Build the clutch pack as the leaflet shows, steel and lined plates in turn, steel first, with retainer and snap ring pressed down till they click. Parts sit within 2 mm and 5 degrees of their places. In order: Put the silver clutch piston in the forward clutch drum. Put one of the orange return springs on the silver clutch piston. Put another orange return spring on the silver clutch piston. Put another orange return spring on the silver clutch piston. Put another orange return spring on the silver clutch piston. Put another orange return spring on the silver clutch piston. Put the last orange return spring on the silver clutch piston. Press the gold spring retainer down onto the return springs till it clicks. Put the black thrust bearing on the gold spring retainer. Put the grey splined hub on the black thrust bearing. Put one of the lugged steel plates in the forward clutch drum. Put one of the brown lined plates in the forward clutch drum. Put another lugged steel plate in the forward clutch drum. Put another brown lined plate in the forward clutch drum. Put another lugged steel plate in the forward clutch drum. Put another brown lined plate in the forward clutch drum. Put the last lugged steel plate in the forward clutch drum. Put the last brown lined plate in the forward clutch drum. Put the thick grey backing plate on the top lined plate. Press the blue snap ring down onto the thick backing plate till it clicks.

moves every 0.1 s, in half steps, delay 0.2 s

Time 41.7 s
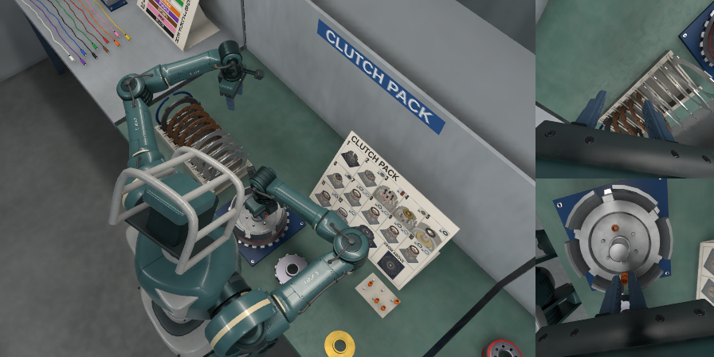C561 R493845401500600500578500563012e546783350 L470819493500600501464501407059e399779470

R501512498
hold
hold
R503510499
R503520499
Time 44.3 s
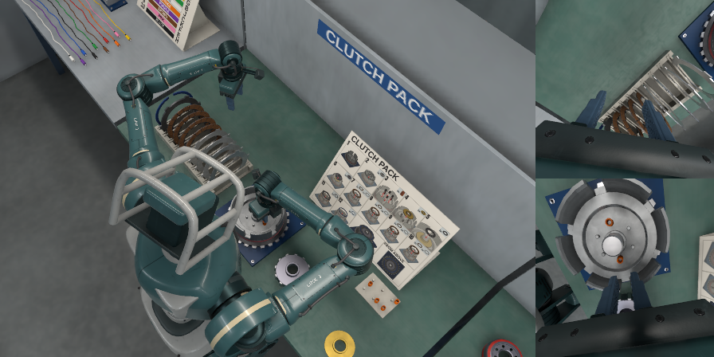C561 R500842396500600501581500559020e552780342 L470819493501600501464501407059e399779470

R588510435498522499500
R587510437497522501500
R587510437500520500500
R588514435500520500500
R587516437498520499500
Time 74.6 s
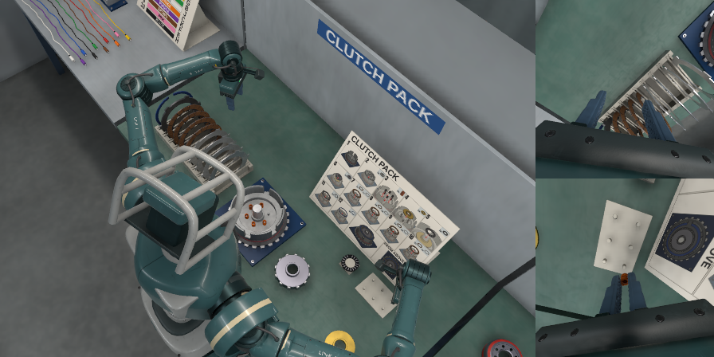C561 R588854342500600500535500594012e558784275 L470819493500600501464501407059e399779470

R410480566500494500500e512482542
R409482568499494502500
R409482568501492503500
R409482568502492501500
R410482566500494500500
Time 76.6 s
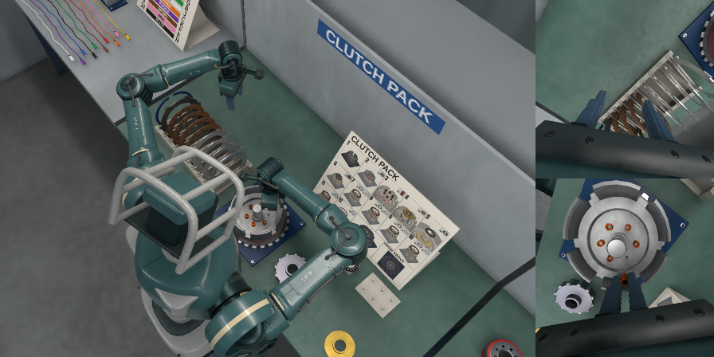C561 R497845408500600500511500599012e544778352 L470819493500600501464501407059e399779470

R500534500
hold
R500500500
hold
R500502500
R500512500
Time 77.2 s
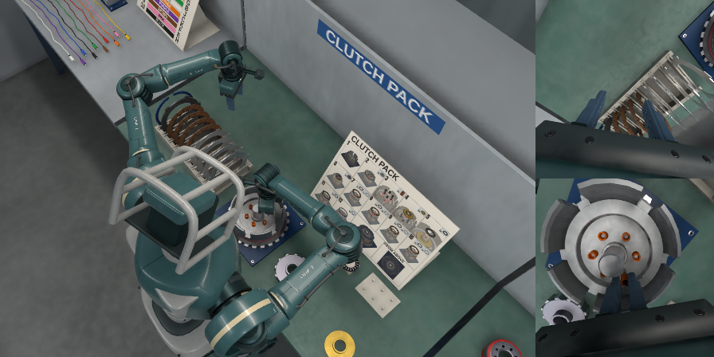C561 R496852409500600500511500599012e544782353 L470819493500600501464501407059e399779470

R500524500
R500528500
R500524500
R498514499
hold
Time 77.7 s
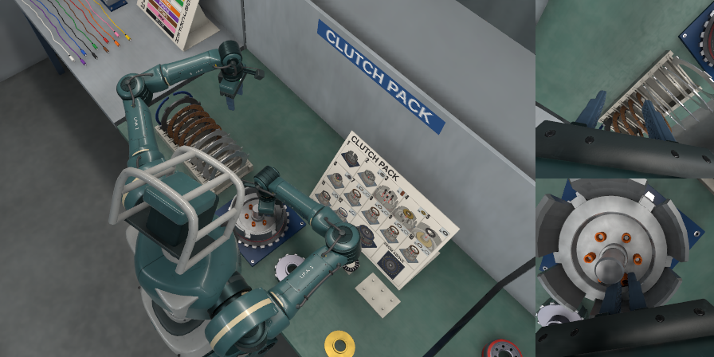C561 R496857409500600500511500599012e543785353 L470819493500600501464501407059e399779470

R500500500
hold
R500500500499500502515
R500500500499500502508
hold
hold
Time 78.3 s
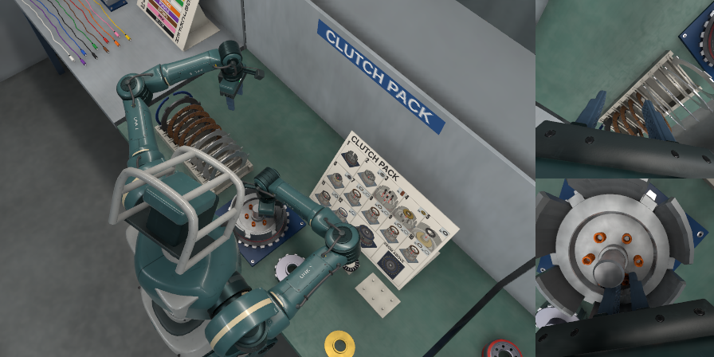C561 R496858409499600500510500599020e543785353 L470819493500600501464501407059e399779470

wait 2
R500482500
R500462500
R500442500
R500436500
R500442500
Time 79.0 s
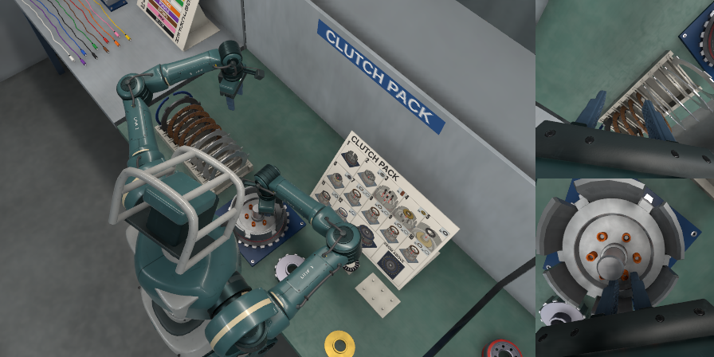C561 R496851409499600500511500599020e544782353 L470819493500600501464501407059e399779470

R500458500
R500478500
R500492500
hold
hold
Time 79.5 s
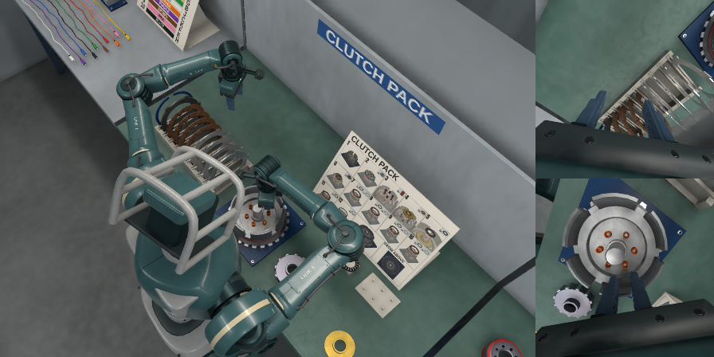C561 R496842409499600500510500599020e544777352 L470819493500600501464501407059e399779470

R515502472500506500536
R530502441500514500500
R543502416500518500500
R549502406500520500500
R551504400500522500500e545488404
R551506400500522500500
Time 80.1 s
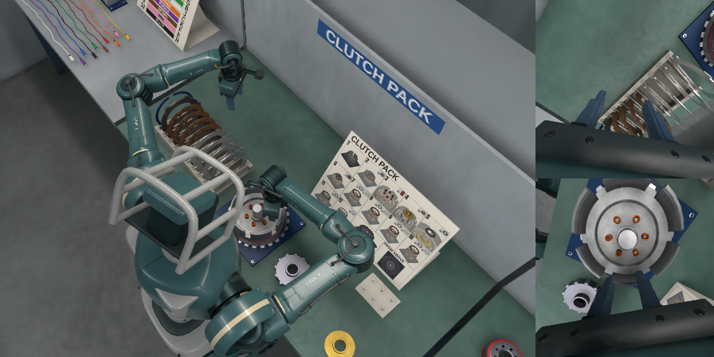C561 R503842396499600500520500598044e553776338 L470819493500600501464501407059e399779470

R551508398498522499500
R551510398498522499500
R552514399498522499500
R551518400498522499500
R551520400498522499500
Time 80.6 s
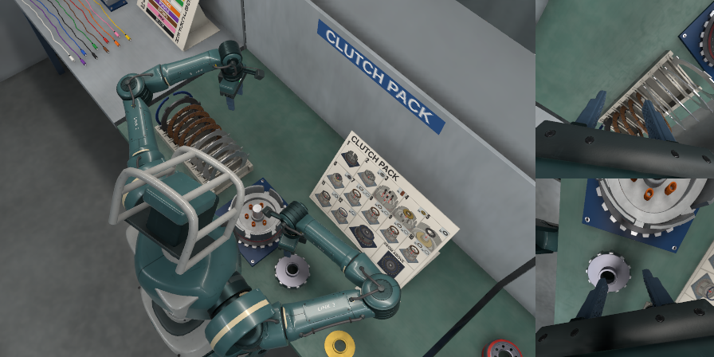C561 R516844370500600501539499592056e562776308 L470819493501600501464501407059e399779470

R551518400500522500500e483512363
R550518400499522502500e469514360
R550518400497522501500e456516363
R551520400498522499500
R551518400498522499500
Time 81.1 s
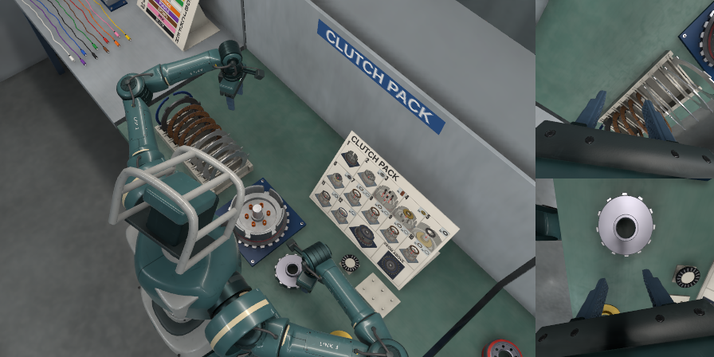C561 R530849343499600501557499582056e556780271 L470819493501600501464501407059e399779470

R550518400498522499500
R551520400498522499500
R550526402498522499500
R547532409498520499500
R532544438498512499500
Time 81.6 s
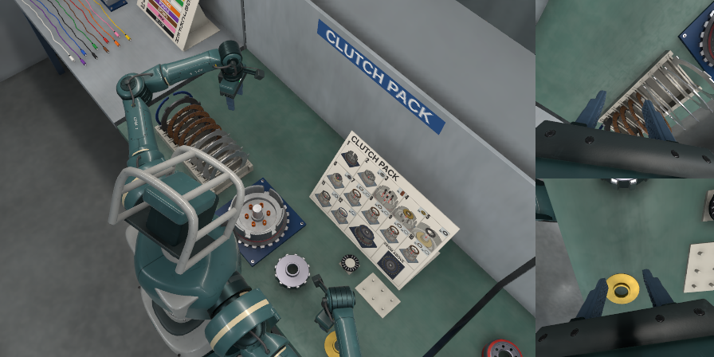C561 R543854317500600501572500569056e534786242 L470819493500600501464501407059e399778470

R516552470500506500500
R505538491
hold
R500500500
hold
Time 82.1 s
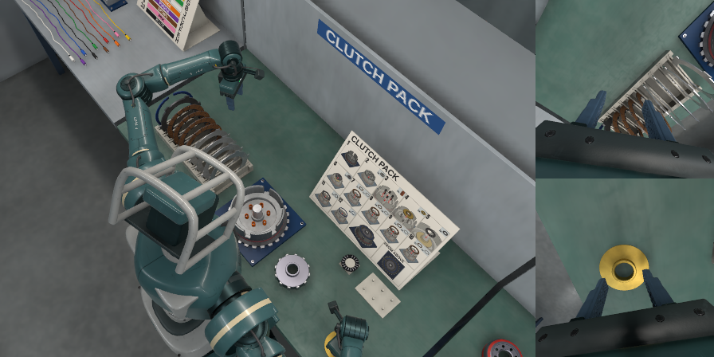C561 R549864306500600501578500563056e528787237 L470819493500600501464501407059e399778470

hold
hold
R497512505
R495524506498500499500
R495532504
R497528501
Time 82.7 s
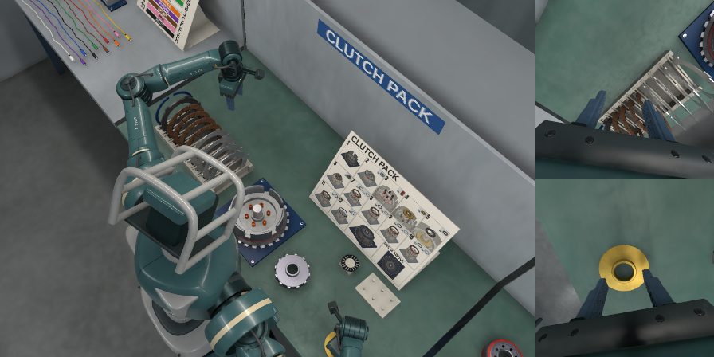C561 R549866307500600501578500563056e530787238 L470819493500600501464501407059e399778470

R498518499
hold
hold
hold
R502500501500500500460
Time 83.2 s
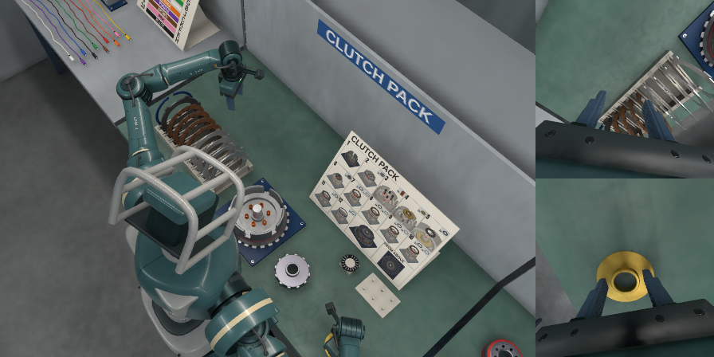C561 R548871307500600500578500563056e532788240 L470819493500600501464501407059e399778470

R502500501500500500460
R500500500500500500460
R500500500500500500460
R500500500500500500490
R500500500500500500490
R500500500500500500490
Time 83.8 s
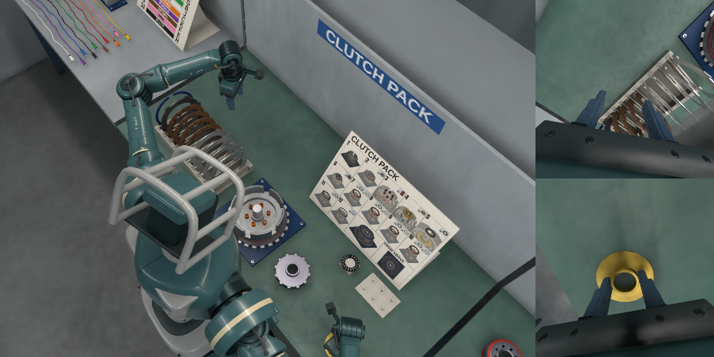C561 R548871307500600500578500563042e532788240 L470819493500600501464501407059e399778470

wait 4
R500470500
R497438505
R488424528
R474430554
R464450578500500500500
R458468591e584480577 Le501500498
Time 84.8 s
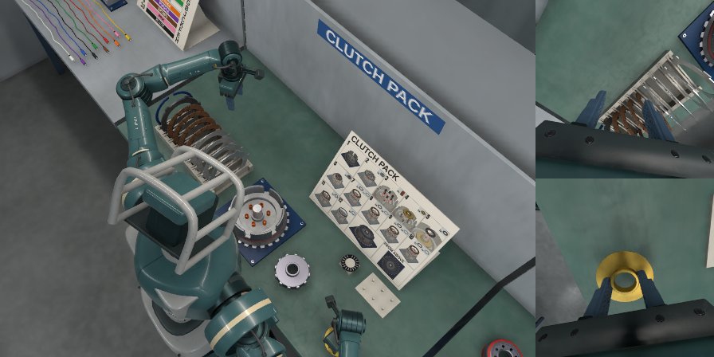C561 R546857313500600500578500563042e533787240 L470819493500600501464501407059e399778470

R450478596
R449476595
R446478596
R447478594
R446480596e548474637
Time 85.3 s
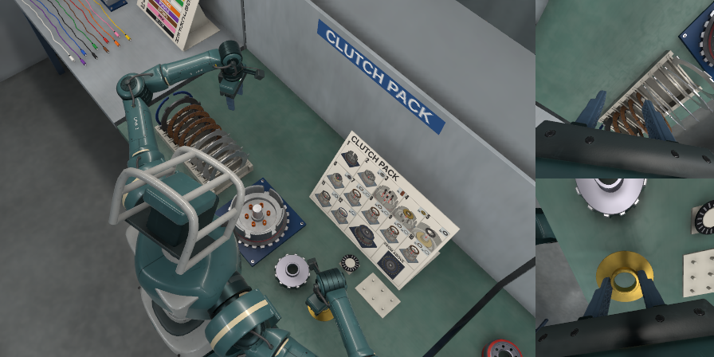C561 R533850337501600499578500563042e554781267 L470819493500600501464501407059e399778470

R444478595e534474635
R444478595e520480636
R443480592e506484632
R442482591
R442486591
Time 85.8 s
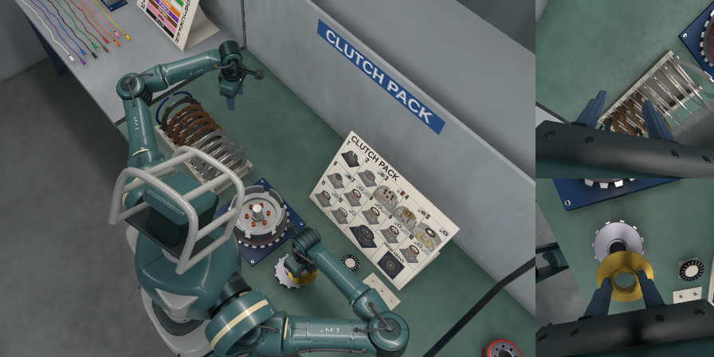C561 R518844362500600499578500563042e562775303 L470819493500600501464501407059e399778470

R441488593503500499500
R441492593
R440496590
R440498590e453500600
R439500592e447502594
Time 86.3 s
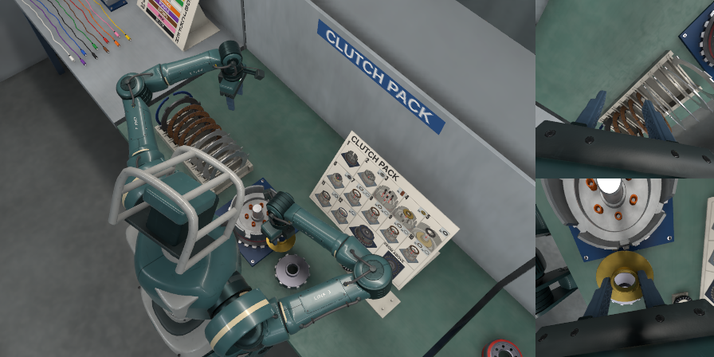C561 R502842385501600500578500563042e555774334 L470819493500600501464501407059e399778470

R442502590e442504587
R452502576
R463502559
R481500533
R494500511
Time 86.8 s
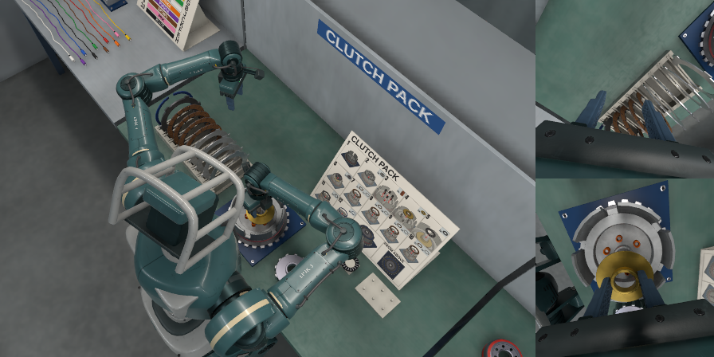C561 R488843406501600500578500563042e541775355 L470819493500600501464501407059e399778470

hold
hold
hold
hold
R502512501498500499500
R502526501
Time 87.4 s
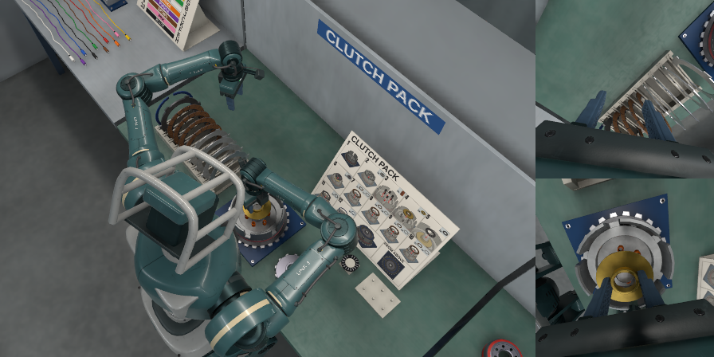C561 R487843408501600500578499563042e540776356 L470819493500600501464501407059e399778470

R500534500
R501532498
R501532498
R500532500
R500528500
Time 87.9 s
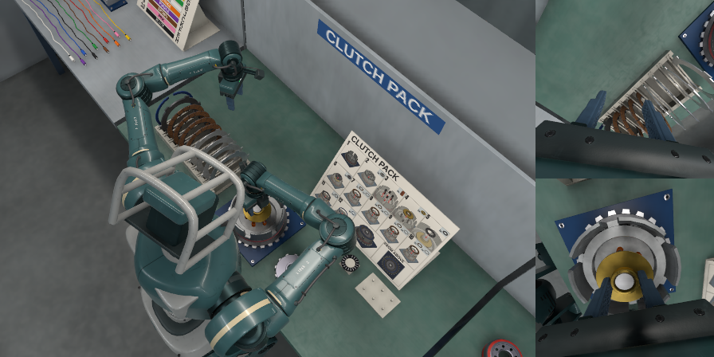C561 R487850408501600499578500563041e540780357 L470819493500600501464501407059e399778470

R500522500
R500516500
R500510500
R500510500
hold
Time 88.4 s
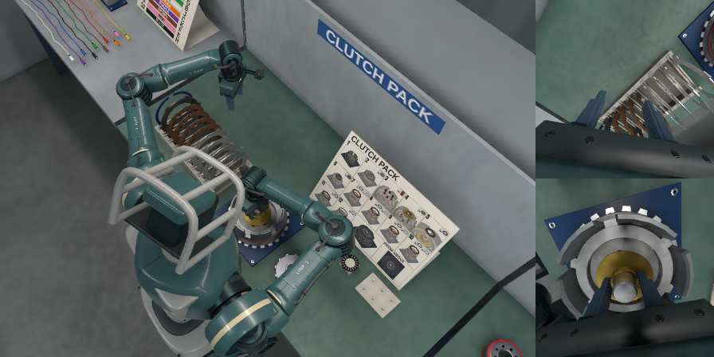C561 R487855408501600499578500563041e539782357 L470819493500600501464501407059e399778470

hold
R500506500
R500500500
R500496500
R500494500
hold
hold
R500498500
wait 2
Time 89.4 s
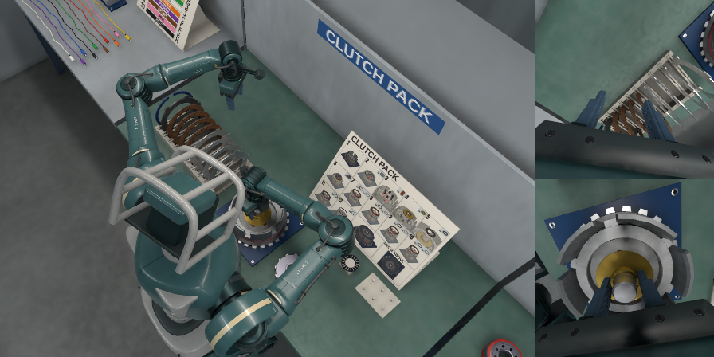C561 R487855408501600499578500563041e539782357 L470819493500600501464501407059e399778470

hold
R500500500500500500515
hold
hold
hold
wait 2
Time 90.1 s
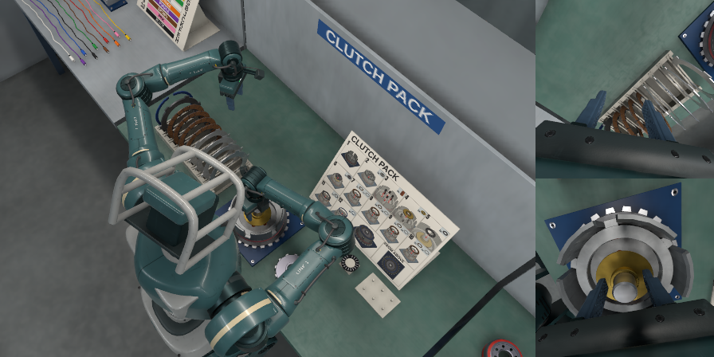C561 R487855408501600499578500563056e539782357 L470819493500600501464501407059e399778470

R500464500500500500512
R505432498
R533430483
R563450465
R586474455
R596492448
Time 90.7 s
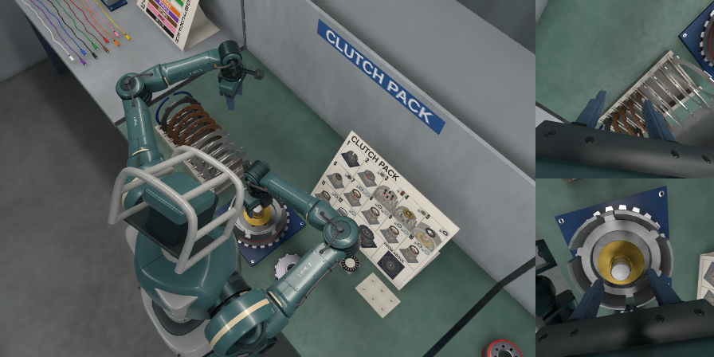C561 R494842404501600500578500563068e545775351 L470819493501600501464501407059e399778470

R600504446
R601506444
R601510444
R602514447
R600520446
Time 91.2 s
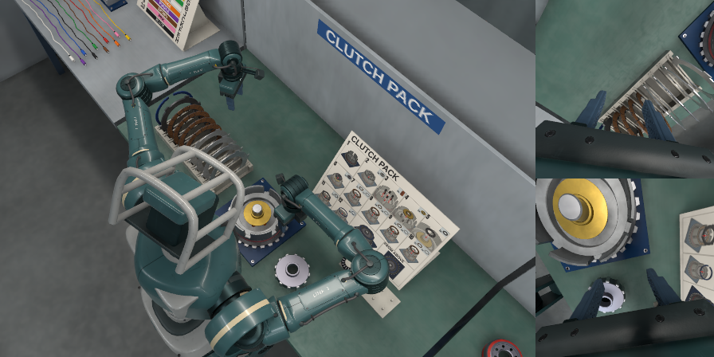C561 R520842390500600500578500563068e558776327 L470819493501600501464501407059e399778470

R600526446
R597528447
R598528449500500500500
R596532448e503512434
R588540451e500510444
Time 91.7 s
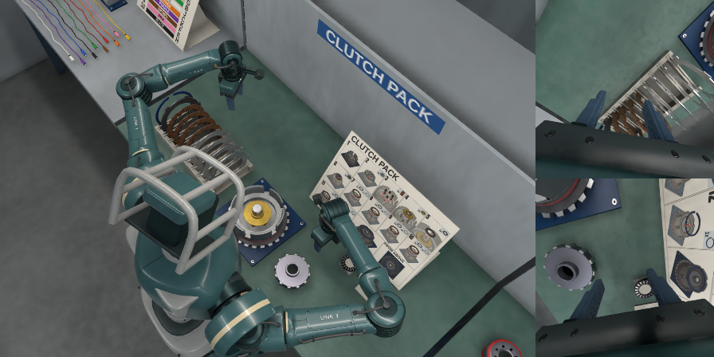C561 R546849377500600500578500563068e563780305 L470819493501600501464501407059e399778470

R560550466e499518470
R531556484
R509538496
R503514499
hold
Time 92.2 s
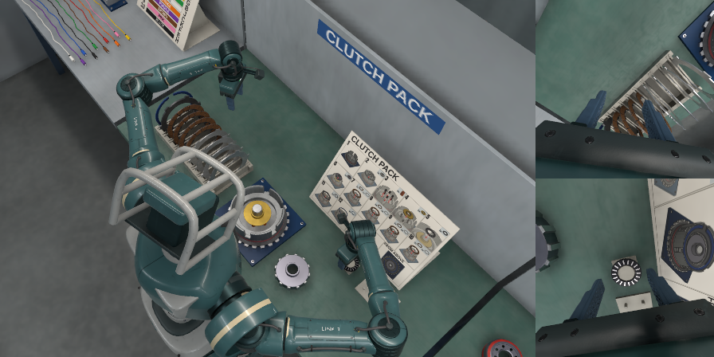C561 R560861369500600500578500563068e563785297 L470819493500600501464501407059e399778470

R500500500
R500502500
R503514499
R504526497
R504532497
R502528501
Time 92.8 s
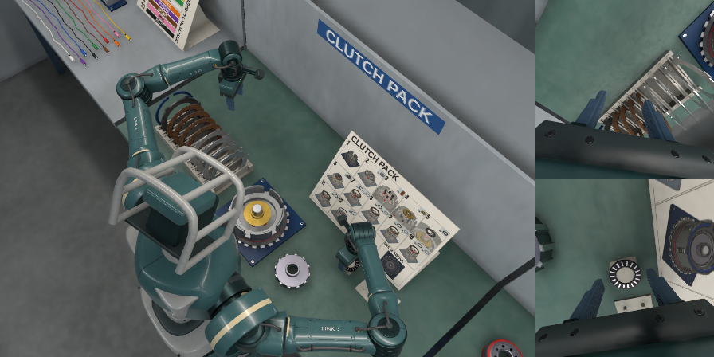C561 R560863369500600500578500563068e563786298 L470819493500600501464501407059e399778470

R500518500
hold
R500500500
hold
hold
hold
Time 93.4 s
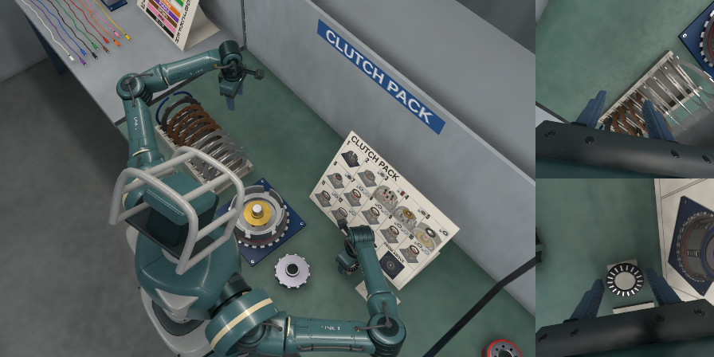C561 R561867369500600500578500563068e563788298 L470819493500600501464501407059e399778470

R500500500500500500460
R500500500500500500460
R500500500500500500460
R500500500500500500460
R500500500500500500490
R500500500500500500490
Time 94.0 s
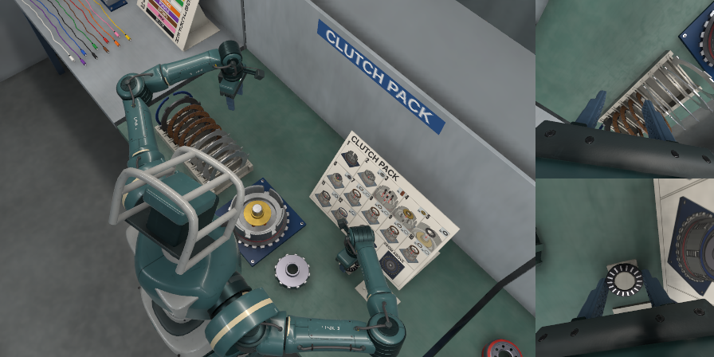C561 R561867369500600500578500563053e563788298 L470819493500600501464501407059e399778470

R500500500500500500490
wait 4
R497470501
R491442504
R468430517
R441438531
R422448543
R412460549
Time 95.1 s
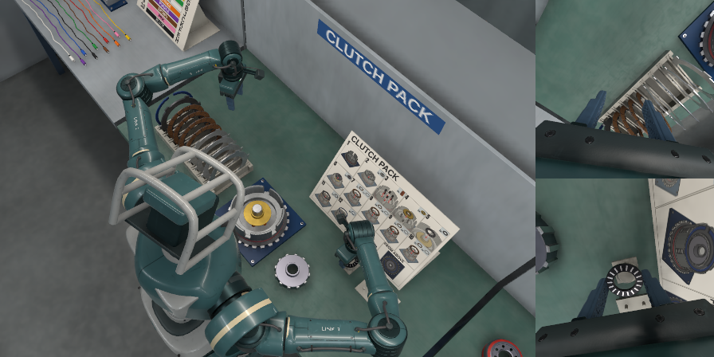C561 R556856371501600500578499563053e563783300 L470819493500600501464501407059e399778470

R409466550e495476567
R409468550
R409470550
R407474549
R407480549
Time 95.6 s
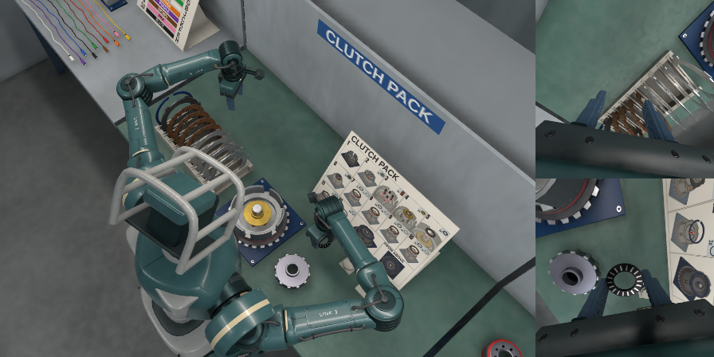C561 R533846384501600500578500563053e561777318 L470819493500600501464501407059e399778470

R406484551
R405490552
R405496552
R405500550
R407502549
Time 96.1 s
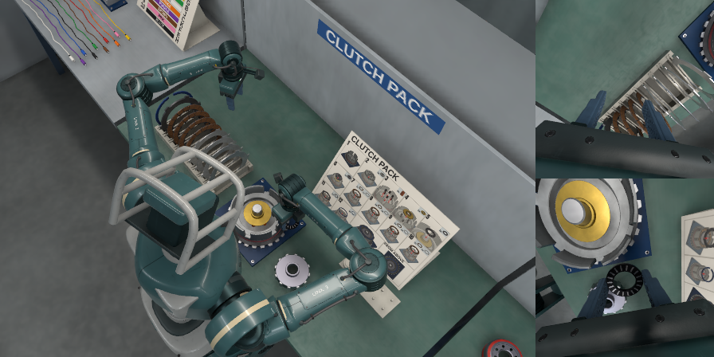C561 R508842397501600499578500563053e552776341 L470819493500600501464501407059e399778470

R422502543
R441502532
R467502517
hold
R500500500
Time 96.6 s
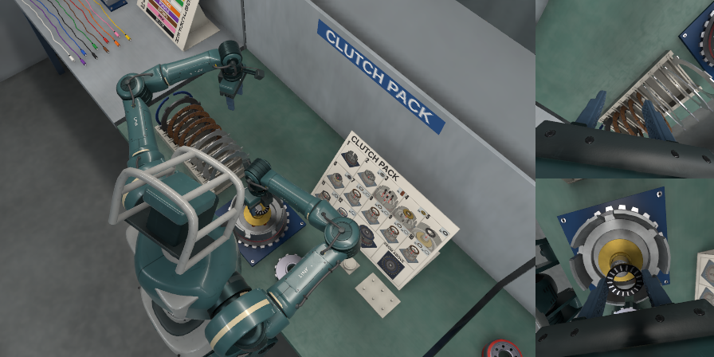C561 R488842407500600499578500563053e540777356 L470819493500600501464501407059e399778470

hold
R500502500
R500516500
R500532500
R500538500e498508504
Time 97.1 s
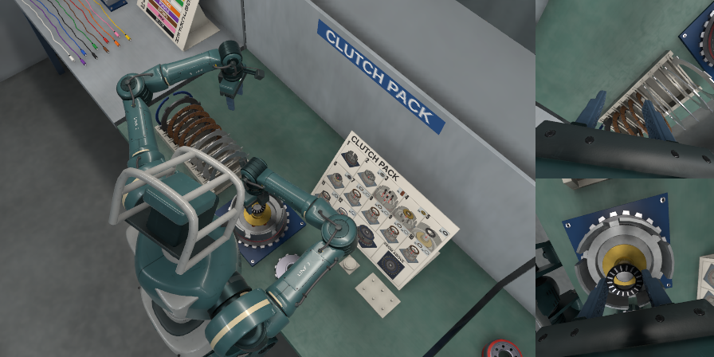C561 R487843407500600500578500563053e540778356 L470819493500600501464501407059e399778470

R500534500e498510504
R500528500
R500524500
R500514500
R500506500
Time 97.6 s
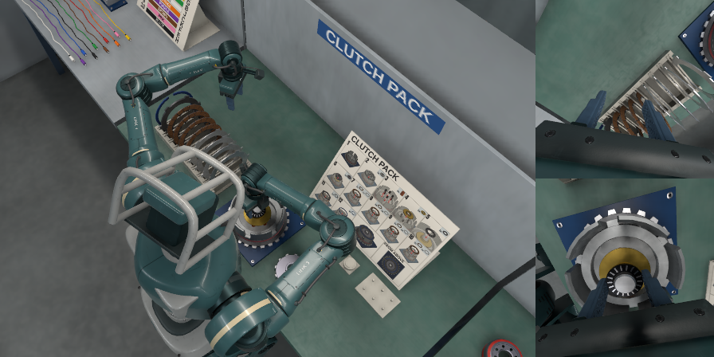C561 R487852407500600499578500563053e540781357 L470819493500600501464501407059e399778470

hold
hold
R500500500500500500515
hold
hold
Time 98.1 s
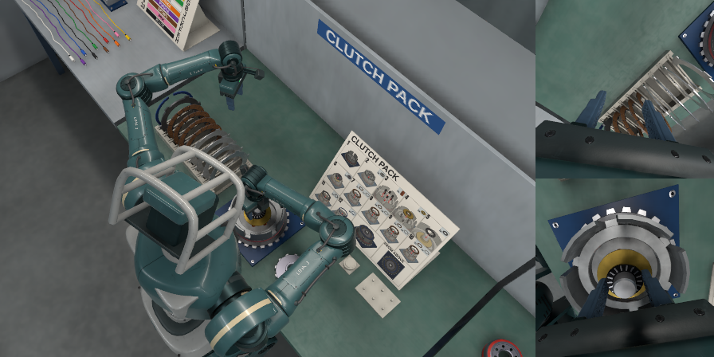C561 R487853408500600500578500563056e540782357 L470819493500600501464501407059e399778470

hold
hold
hold
R500466500 L500500500500500500506
R505436498 L503500495
R528428485 L510506472500502500500
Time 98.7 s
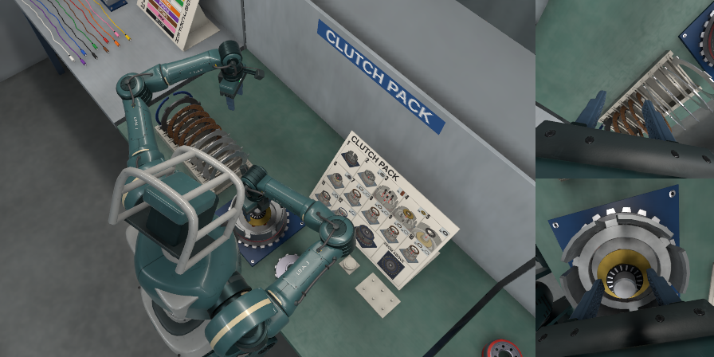C561 R487851407500600499578500563068e540780357 L470819493500600501464501407064e399778470

R556442466 L523514442500504500500
R581464452 L533520418500506500500
R594484445 L539522403499506502500
R597494442 L540524397499508502500
R600496441 L540524397500508500500
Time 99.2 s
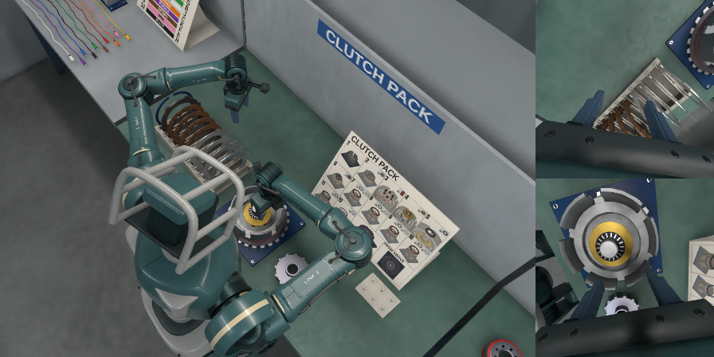C561 R503838399500600500578500563068e551774342 L476823477500600501461501408065e402779471

R600496441 L540524397500508500500e544492507
R600496441 L540524397498508499500e554488505
R598496440 L540524397498508499500
R598494440 L538524396498508499500
R600494441e509498408 L537524398500508500500
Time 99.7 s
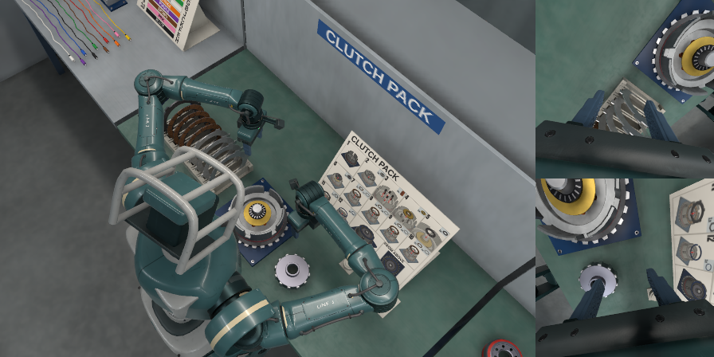C561 R529837383500600500578500563068e561775316 L487829450500600501454501411065e416777472

R600494441 L537524398500508500500
R600494441 L537524398499510502500
R598496440 L538524396498510499500
R599496443 L538524396498510499500
R599494443 L536524395498510499500e600502464
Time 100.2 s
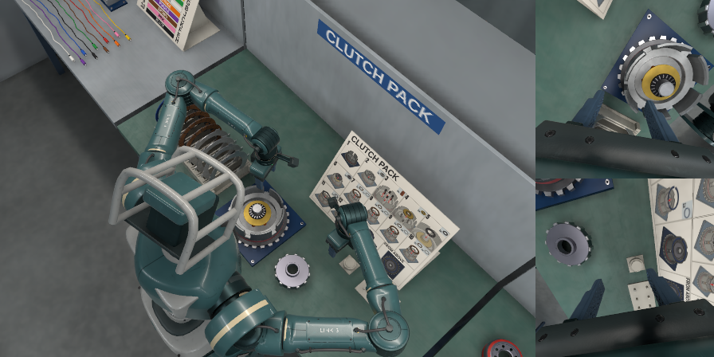C561 R555835368500600500578500563068e562776293 L497835422500600501447501415065e440777470

R597494442 L535524397500510500500e600498455
R595496443 L534524396500510500500
R582496450 L532524395498512499500
R565496461 L532524395498512499500
R536498478 L532524395498512499500
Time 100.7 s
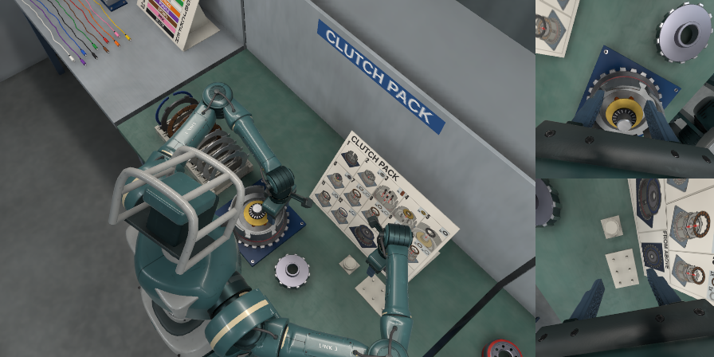C561 R580834353500600500578500563068e560778281 L506842395500600501439500421065e466778457

R513500493 L530524394500512500500
L528530398500514500500
L525536405498514499500
L516548434
L508554466498504499500
